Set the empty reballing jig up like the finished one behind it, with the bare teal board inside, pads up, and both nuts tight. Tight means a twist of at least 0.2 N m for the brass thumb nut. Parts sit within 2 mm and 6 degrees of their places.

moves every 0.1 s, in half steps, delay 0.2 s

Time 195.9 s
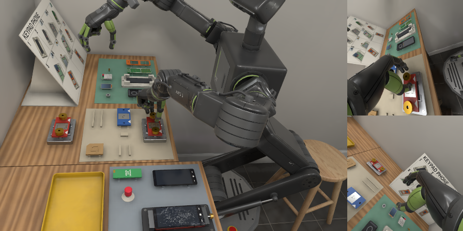C536 R451612486500600500408500460062t515508624i524585625m507585625r490541566l479539560e500587564 L502656457500600500553499415038t515480624i524426625m507426625r490460566l479461560e546589371

hold
hold
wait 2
Lt500496500i500504500m500504500
hold
Li500504500m500504500
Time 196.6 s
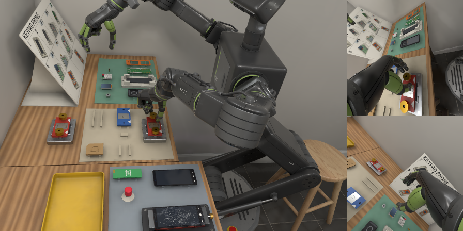C536 R451612486500600500408500460062t515508624i524585625m507585625r490541566l479539560e500587564 L502656457500600500562500421038t515480624i524426625m507426625r490460566l479461560e546590371

Lt500497500i500504500m500504500
Li500504500m500504500
Lt500498500i500504500m500504500
Lt500497500i500504500m500504500
Li500504500m500504500
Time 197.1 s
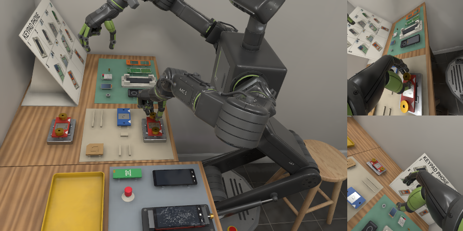C536 R451612486500600500408500460062t515508624i524585625m507585625r490541566l479539560e500587564 L502656457500600500562500421026t515475624i524433625m506433625r490460566l479461560e546590371

Lt500497500i500504500m500504500
Lt500497500i499500500m500504500
Lt500501500i499501500m500499500
Lt500495499i499504499m500502499r500500499l500500499
Lt501489497i499507498m499505498r500500497l500500497
Ll501500497
L501498501500506500500t501489497i499507498m500505498r500500497
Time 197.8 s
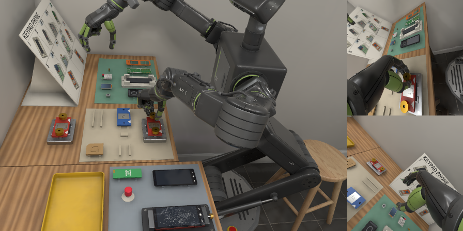C536 R451612486500600500408500460062t515508624i524585625m507585625r490541566l479539560e500587564 L502656457500600500562500421020t515472624i524437626m506437625r490460566l479461559e546590371

L501498501500520500500i499507498m500505498r500500497l501499497e495524491
L501498501500536500500
L501498501500548500500r500500497
L503498503500558500500r500499497l500500498
L504498502500566500500t501489497i499508498l500500498
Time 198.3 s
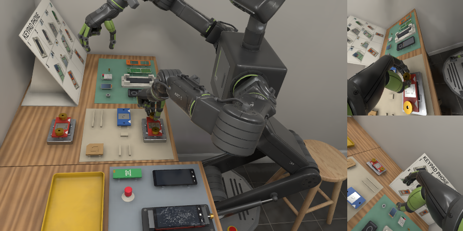C536 R451612486500600500408500460062t515508624i524585625m507585625r490541566l479539560e500587564 L501656457501600500545499411018t515471624i524437625m506439625r490460561l479460555e545593369

L503498500500568500500t501488497m500505498r500499497l500500498
L503498503500570500500l500499498
L503498503500570500500t501487497i499509497m500506498r500499498e454510527
L503498500500570500500l500499499
L503498500500570500500t501486496r500499499l500499499
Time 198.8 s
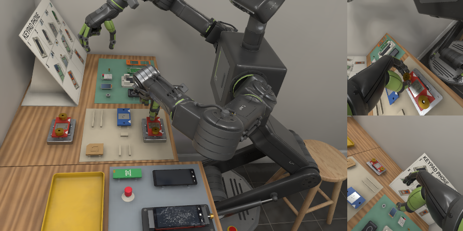C536 R451612486500600500408500460062t515508624i524585625m507585625r490541566l479539560e500587564 L502656457500600499485500401018t515471624i524437625m506439624r490459557l479460552e537600372

L503500500500568500500r499499499e449504537
L503500500500570500500
L503500500500570500500t502485495i498509497
L503500500499568501500r500499500e456500547
L503500500499568501500
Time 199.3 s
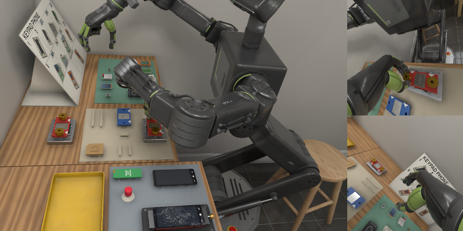C536 R451612486500600500408500460062t515508624i524585625m507585625r490541566l479539560e500586564 L502656457500600500427500432017t515470624i524438625m506439625r490458556l478458551e524601381

L503498500499568499500e462498550
L503500500499570499500e465494550
L503500500499568501500e472486549
L503498500499568501500
L503498500500570500500e478496543
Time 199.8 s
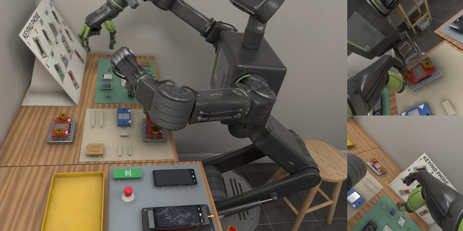C536 R451612486500600500408500460062t515508624i524585625m507585625r490541566l479539560e500587564 L502656457500600500401500484017t515471624i523438625m506439625r490457556l478458551e513601394

L501498499500570500500e482482542
L501498499500568500500e490462542
L501498499500568500500e496454542
L501498499499566501500e499460537
L501498499499562501500
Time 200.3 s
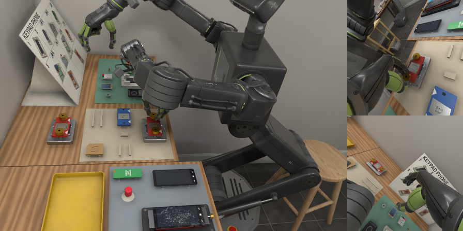C536 R451612486500600500408500460062t515508624i524585625m507585625r490541566l479539560e500586564 L502656457500600500415500553017t515471624i523438625m506439625r490457556l478458551e508596406

L501498499500552500500e497494517
L501498499500542500500e501488513
L503498500500526500500
L503498500500510500500e503490506
hold
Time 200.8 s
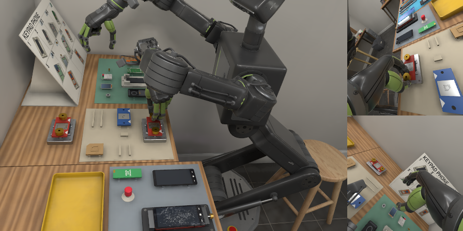C536 R451612486500600500408500460062t515508624i524585625m507585625r490541566l479539560e500587564 L502656457500600500449500586017t515471624i523438625m506439625r490457556l478458551e508590412

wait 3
Lt500492498i499504499m500503499
Lt501500500i500501500m500501500
L501498499t500502500i500498500m500498500
Lt500504500i500496500m500496500
Lt500508500i500490500m500488500r500501502l500501501
Lt500508500m500489500r500500504l500502505
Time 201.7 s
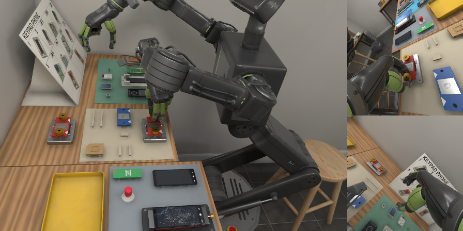C536 R451612486500600500408500460062t515508624i524585625m507585625r490541566l479539560e500587564 L502656457500600500453500588021t515473624i523436625m506438625r490457556l478458551e508588413

Lt500504500r500501504l500501504
Lr500503504l500501503
L503498500500492500500r500502504l501501504
L503498500500478500500r500501505l501501504
L501500501500458500500l501500504
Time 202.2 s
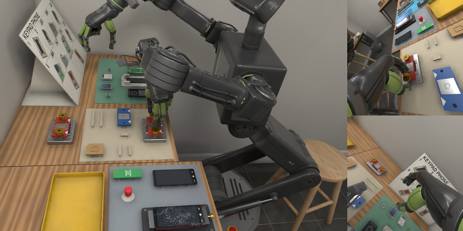C536 R451612486500600500408500460062t515508624i524585625m507585625r490541566l479539560e500587564 L502656457500600500452500588038t515480624i523427625m506427625r490459561l478460555e508588413

L500500500500442500500r500500502e503504489
L500498500500430500500r500500501
L503496500500422500500e511502471
L503498500500420500500
L500498500500418503500e520502460
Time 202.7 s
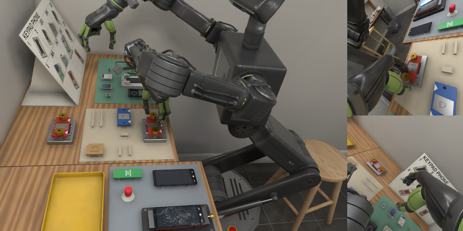C536 R451612486500600500408500460062t515508624i524585625m507585625r490541566l479539560e500587564 L502656457500600499416501554038t515480624i523427625m506427625r490460566l479461559e509589410

L501500501500418500500
L501498501500418500500e528500451
L501498501501420501500e531512443
L503498500501418501500
L501498499500418500500
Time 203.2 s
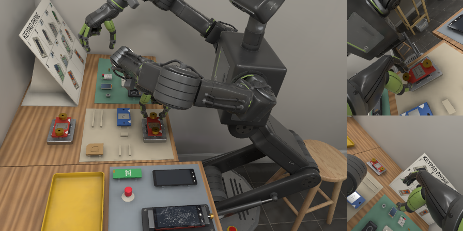C536 R451612486500600500408500460062t515508624i524585625m507585625r490541566l479539560e500587564 L502656457500600499401500487038t515480624i523427625m506427625r490460566l479461559e514590398

L500498500500418500500e547518439
L501498501501420501500
L503498500501420501500
L501498501499418501500
L501498501500418500500
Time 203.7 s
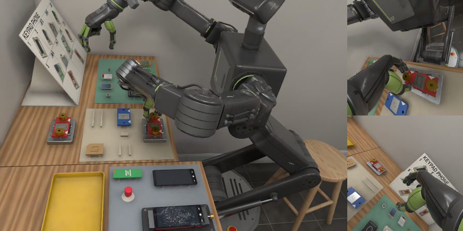C536 R451612486500600500408500460062t515508624i524585625m507585625r490541566l479539560e500587564 L502656457500600500445500416038t515480624i523427625m506427625r490460566l479461559e527594382

L501496501500418500500
L501496501500418500500
L501496501500422500500e542484483
L503498503501426501500e531484490
L501498501501436501500e520484498
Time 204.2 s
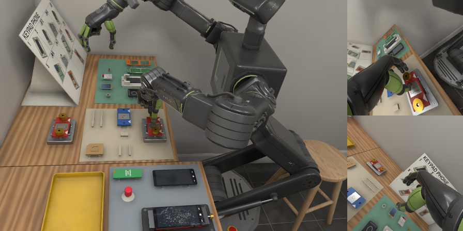C536 R451612486500600500408500460062t515508624i524585625m507585625r490541566l479539560e500587564 L501656457501600499520499402038t515480624i523427625m506427625r490460566l479461559e542592372

L501498501500450500500e507498499
L501498501500468500500e500508497
hold
L501498501499496501500
L501498501
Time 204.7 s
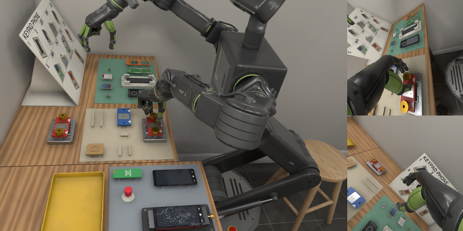C536 R451612486500600500408500460062t515508624i524585625m507585625r490541566l479539560e500587564 L501656457500600500561500421038t515480624i523427625m506427625r490460566l479461559e546590370

hold
hold
Lt500496501i500505500m500504501
Le497510497
Lt500496500i500505500m500504500
Lt500495500i500505500m500506500
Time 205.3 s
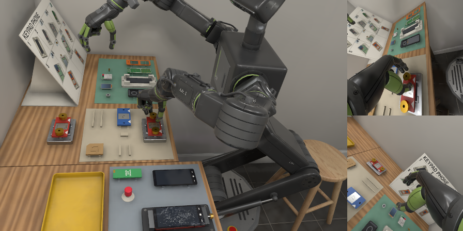C536 R451612486500600500408500460062t515508624i524585625m507585625r490541566l479539560e500587564 L501656457500600500562500421037t515479624i523428625m506427625r490460566l479461559e546590370

Lt500495500i500505500m500506500
Li500505500
Lt499495500i500505500m500506500
Lt499500500i500501500m500506500
L501498501500508500500m500506500e497512497
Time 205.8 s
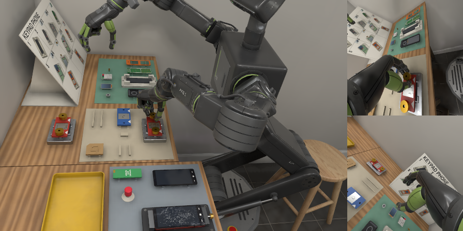C536 R451612486500600500408500460062t515508624i524585625m507585625r490541566l479539560e500587564 L501656457500600500562500421022t515472625i524436626m506436626r490460566l479461559e546591370

L503498503500520500500t500494499i500504499m500502499
L501500501499534499500t501487496i499507498m500503497r500500498l500500498
L503498500499548499500t502483496i499509498m500505497r500500497
L504498502500558500500t501486496i499508498l501500497
L503498503500566500500t501488497r500500497
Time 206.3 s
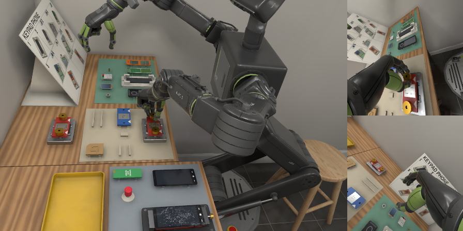C536 R451612486500600500408500460062t515508624i524585625m507585625r490541566l479539560e500586564 L501656457500600499550499413018t515471625i524437626m506439626r490460565l479461559e545594369

L503498503500570500500t501488496m500506497r500500497l501499498
L503498503500570500500t502487496i498509497l500500498
L504498502500570500500t502486496r500500497l500500498
L504498502500570500500i498509497l500500498e452506531
L504498502500568500500t502484495i499510497m500507497r500499497l500499498
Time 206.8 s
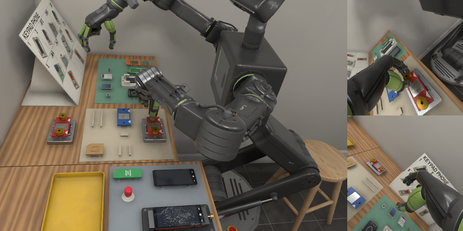C536 R451612486500600500408500460062t515508624i524585625m507585625r490541566l479539560e500586564 L501656457500600499491499400017t515470624i524437626m506439625r490460561l479460555e537600372

L504500502500570500500t502483495l500499498
L503500500499570499500r500499498l500499498e451502544
L504498499499570499500t503482495i498510497r500499498
L504498499499570501500l500499499
L504498499499570501500e459498547
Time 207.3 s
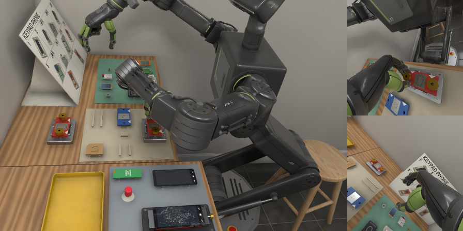C536 R451612486500600500408500460062t515508624i524585625m507585625r490541566l479539560e500587564 L501656458500600500437500422017t514470624i524438626m506439625r490459558l479459553e524602381

L504498499497568500500t504482494r499498499
L501498499497568500500e465492550
L501498499500568500500e472486549
L503498497499570501500
L502498496499570501500e478494543
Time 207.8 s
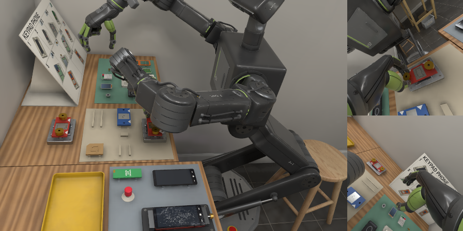C536 R451612486500600500408500460062t515508624i524585625m507585625r490541566l479539560e500587564 L502656458501600500401501483017t515470624i524438626m506440625r490457556l478458551e513601394

L500498497499570501500e482480542
L500498497499570501500e490462542
L500498497499570501500e497452541
L500498497499566501500e500458535
L500498497500562500500
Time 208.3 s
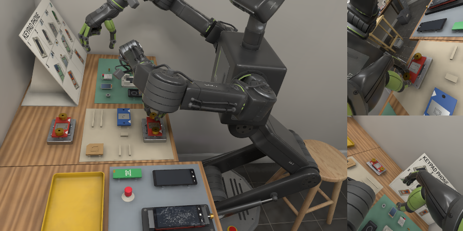C536 R451612486500600500408500460062t515508624i524585625m507585625r490541566l479539560e500587564 L502656458500600500412500548017t515470624i524438626m506440625r490457556l478458551e508596406

L499496496500554500500e500484517
L499498496500540503500e507474516
L500498497500526503500e507474513
hold
hold
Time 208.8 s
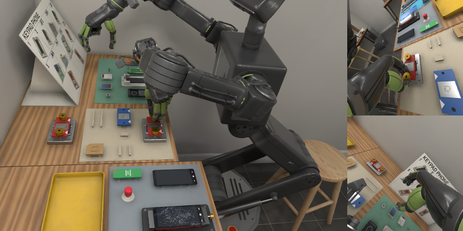C536 R451612486500600500408500460062t515508624i524585625m507585625r490541566l479539560e500587564 L502656457501600500449501586017t515470624i524438626m506440625r490457556l478458551e508588413

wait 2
Lt503486496i499507497m500504498
Lt501495499i500503499m500502499
Lt500501500i500499500m500499500
Lt500503500i500497500m500497500
Lt500505500i500495500m500495500
Lt501509500i500489500m500487500r500502504l501502502
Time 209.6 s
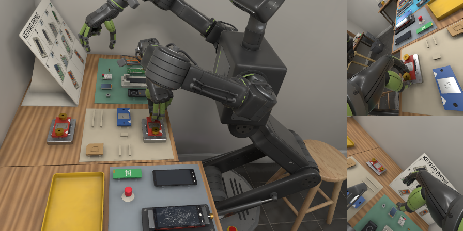C536 R451612486500600500408500460062t515508624i524585625m507585625r490541566l479539560e500587564 L502656457501600499453501588019t515472625i524437626m506439625r490457556l478458551e508587413

Li500492500m500489500r500501503l501503503
Lt500504500m500493500r500502507l500502505
Lt500500499m500499500r500500504
Lt500499500r500501503l500500502
L501498501500498500500t500499500r500500502l501500502
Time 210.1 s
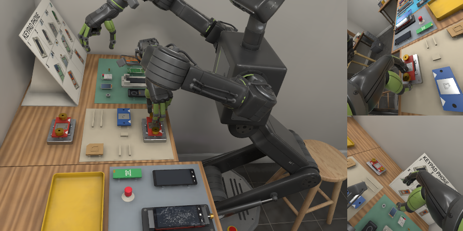C536 R451612486500600500408500460062t515508624i524585625m507585625r490541566l479539560e500587564 L502656457500600500453500588039t515481625i524427625m506426625r490458560l479461554e508587413

L501498501500484500500r500500502
L503498500500468500500r500500502
L501500499500450500500r500500502l500500502e505502490
L503500500500436500500
L501498501500426500500r500501501
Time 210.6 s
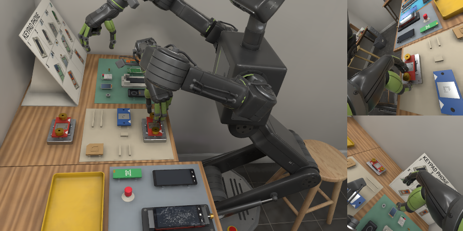C536 R451612486500600500408500460062t515508624i524585625m507585625r490541566l479539560e500587564 L502656457500600500442500582038t515480624i524427625m506427625r490459564l479461558e508587413

L501498501500420500500e511502468
L501498499500418500500
L501496499500420503500e522500457
L501498501501418501500
L501498501500418500500e527518441
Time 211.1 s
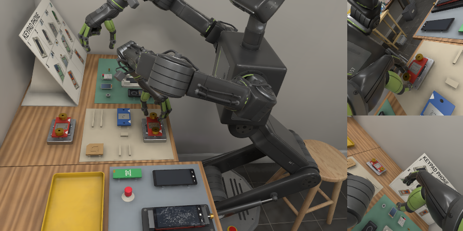C536 R451612486500600500408500460062t515508624i524585625m507585625r490541566l479539560e500586564 L502656457500600499403501525038t515480624i524427625m506427625r490460566l479461559e511588405

L503498500500418500500
L501498499501418501500e539528433
L501498499501418501500
L503498500500418500500
L501498501500418500500
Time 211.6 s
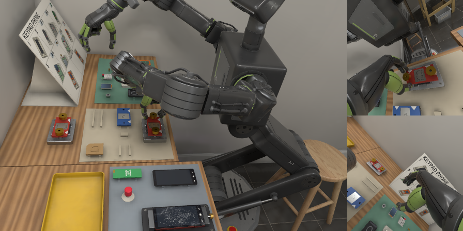C536 R451612486500600500408500460062t515508624i524585625m507585625r490541566l479539560e500587564 L502656457500600499413500450038t515480624i524427625m506427625r490460566l479461559e520592390

L501498501500418500500
L501498501500418500500
L501498501499418501500
L501496501499418501500e553496469
L501496501501418501500
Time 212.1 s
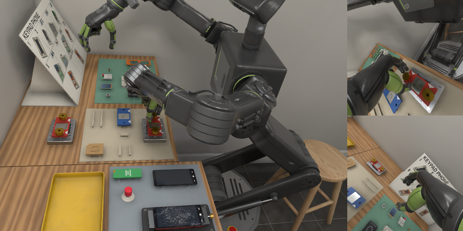C536 R451612486500600500408500460062t515508624i524585625m507585625r490541566l479539560e500587564 L502656457501600499474499404038t515480624i524427625m506427625r490460566l479461559e534594376

L501498501501422501500e537494481
L503496503500430500500
L503496503500444500500e513492496
L501496501500458500500e503508494
L500498500500476500500
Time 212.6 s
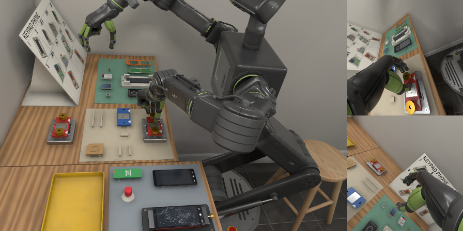C536 R451612486500600500408500460062t515508624i524585625m507585625r490541566l479539560e500587564 L502656457500600499545499411038t515480624i524427625m506427625r490460566l479461559e546591370

hold
hold
hold
hold
hold
Lt500495500i500505500m500504500
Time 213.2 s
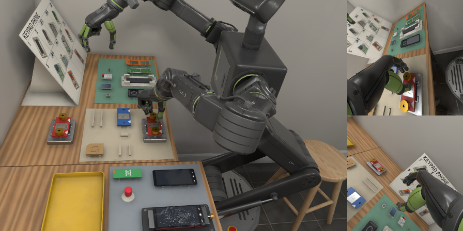C536 R451612486500600500408500460062t515508624i524585625m507585625r490541566l479539560e500587564 L502656457500600500562500421038t515480624i524427625m506427625r490460566l479461559e546592370

hold
Lt500495500i500505500m500504500
Lt500496500i500505500m500504500
Lt500496500i500505500m500504500
Lt500496500i500505500m500504500
Lt500496500i500506500m500504500
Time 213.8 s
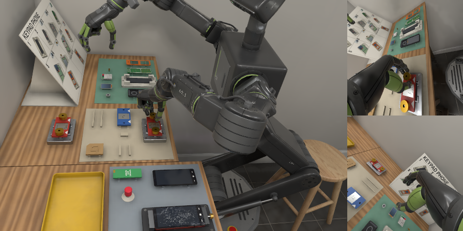C536 R451612486500600500408500460062t515508624i524585625m507585625r490541566l479539560e500587564 L501656457500600500562499421026t515474624i524434625m506432625r490460566l479461559e546592370

Lt499500500i500501500m500504500
L501498501500506500500m500504500
L503498503500520500500m500502500
L503498503500534500500t501492498i499507498m500502499
L501498501500548500500t501486497i499510498m500504498r500500497l500500498
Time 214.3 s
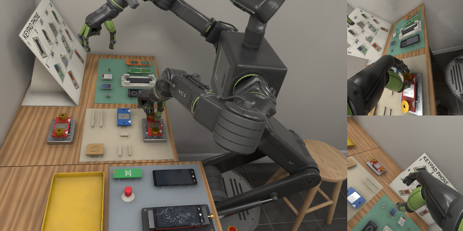C536 R451612486500600500408500460062t515508624i524585625m507585625r490541566l479539560e500587564 L501656457500600500558499419021t515472625i524436626m506437625r490460566l479461559e546592370

L501498501500560500500l501500497
L504498502500566500500t501488497m500505498
L504498502500568500500i498509497r500500497l501499497
L503498503500570500500
L504498502500570500500t502487496r500500497l500500498e454508527
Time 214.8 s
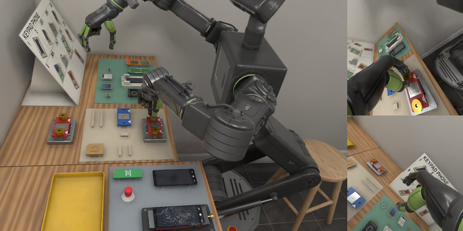C536 R451612486500600500408500460062t515508624i524585625m507585625r490541566l479539560e500587564 L501656457500600499511499401017t514470624i525437626m506438625r490460563l479461557e542597370

L503498500500570500500t502488496r500499497l500500498
L503498500500570500500t503487496l500500498
L503498500500570500500t503486496i498510497m499506498r500499497l500499498e449504540
L503500500500570500500t503488497i498508498m500504498l500499498
L503500500499570501500t503486496i498509497m500505498r500499498
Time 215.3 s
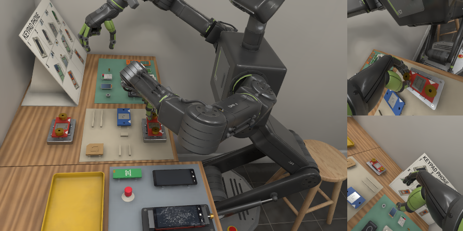C536 R451612486500600500408500460062t515508624i524585625m507585625r490541566l479539560e500587564 L502656457500600500448500415017t514470624i524438626m506438625r490459559l479460553e529601377

L503498500499568501500t503487496m500504498l500499499e455498548
L504498499499568499500t503485496i499510497m500505498r500499499
L504498499499570499500t503487496i499509497m500504498r500499499
L504500499500570500500e466498549
L503498497499568501500t503485496m500504498r500499499
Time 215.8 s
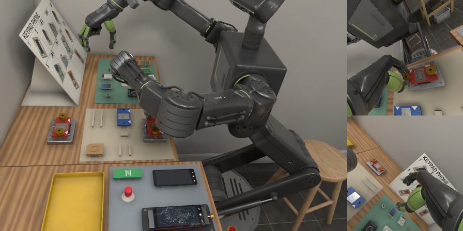C536 R451612486500600500408500460062t515508624i524585625m507585625r490541566l479539560e500587564 L502656457500600500406500465017t514470624i524438626m506439625r490458556l478459551e517601389

L501498499499568501500t503482495i498509497m500505498
L501498499499568501500e475498543
L501498499499570501500i499510497e482480542
L501498499500570500500t503484495i499509497m500504498e490456545
L503498497499568499500t503482495i499510497m500505498e497450541
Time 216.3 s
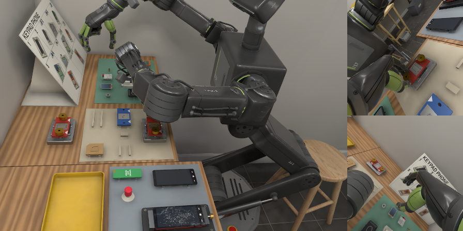C536 R451612486500600500408500460062t515508624i524585625m507585625r490541566l479539560e500587564 L502656457500600500404500529017t514471624i523438626m506439624r490457556l478459551e509601401

L503498497499566501500t503484495i498509497m500504498e500452538
L501498499500562500500t503482495i498510497m499505499e502468528
L501498499500552500500
L501498499500540500500t503485496i499509498m500504499
L501498499500526500500t503483495i499510497m500504498
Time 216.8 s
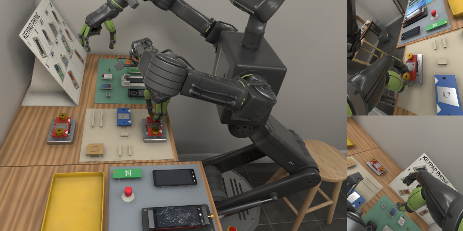C536 R451612486500600500408500460062t515508624i524585625m507585625r490541566l479539560e500587564 L502656457500600500439500579017t514471624i524438626m506439624r490457556l478459551e508590411

L501498499500512500500t503482495
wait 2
Lt502486496i498508497m500503498
Lt501495499i499503499m500501500
Lt500501500i500499500m500499500
Lt500503500i500497500m500497500
Lt500505500i500495500m500495500
Lt501510499i500488499m500489500r500502504l500500503
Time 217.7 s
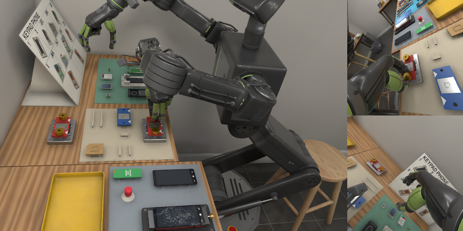C536 R451612486500600500408500460062t515508624i524585625m507585625r490541566l479539560e500587564 L502656457500600499454501589019t514472625i524437626m506439625r490457556l478459551e507590412

Lt501508500i500491500r500501503l500501503
Lt500503500r500502507l501502506
Lr500501504
Lt500498500i499501500l500500503
L503498500500496500500r500500502l500500502
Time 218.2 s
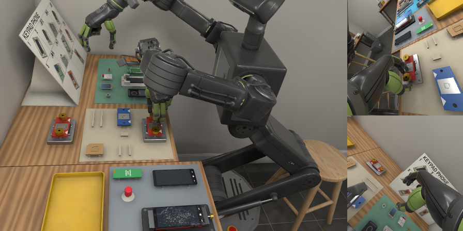C536 R451612486500600500408500460062t515508624i524585625m507585625r490541566l479539560e500587564 L502656457500600499453501588039t515481624i524427625m506428625r490459559l478459554e507590412

L501498501500484500500r500500502l500500502
L501500501500468500500e502498496
L501500501500450500500r500500502
L501498501499436501500r500500502
L501498499500426500500e509504475
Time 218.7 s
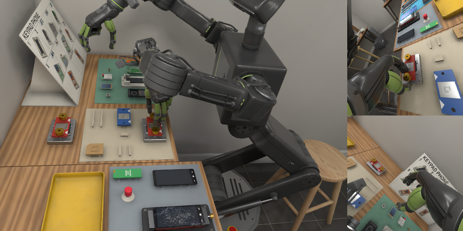C536 R451612486500600500408500460062t515508624i524585625m507585625r490541566l479539560e500587564 L502656457501600499443501582038t515479624i523427626m506427625r490460564l479461559e508590412

L501498499501420501500
L503498500501418501500e518502461
L503498500500420500500m501500501
L500498500500420500500e525500454
L500498500500418500500
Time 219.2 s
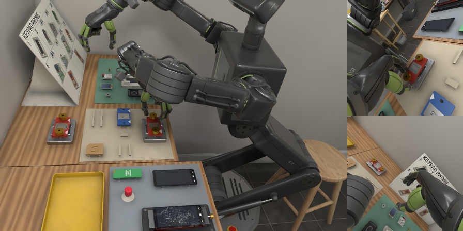C536 R451612486500600500408500460062t515508624i524585625m507585625r490541566l479539560e500587564 L502656457500600499403500525038t515479624i523427626m506427625r490460566l479461559e511591404

L501498501501418501500
L501498501501418501500
L503498500500420500500
L503498500500418500500
L500498500499418501500
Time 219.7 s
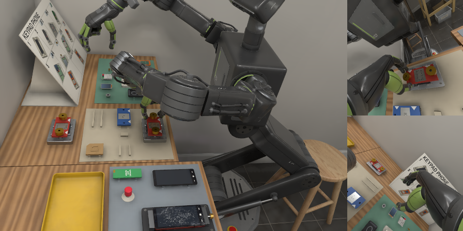C536 R451612486500600500408500460062t515508624i524585625m507585625r490541566l479539560e500587564 L502656457500600499413500450038t515479624i523427626m507427626r490460566l479461559e520592390

L500496500499420501500e555514448
L501496501501418501500
L501498501501416501500
L503498500500418500500
L503498500500420500500e546486479
